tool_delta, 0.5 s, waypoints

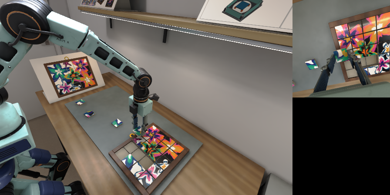R -4 520 490, 0 100 0, 71 0 -70, 48. Base. Camera 598, 3 56 83, 100 -6 0

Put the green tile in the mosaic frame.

R427575511500499502492 B500500500
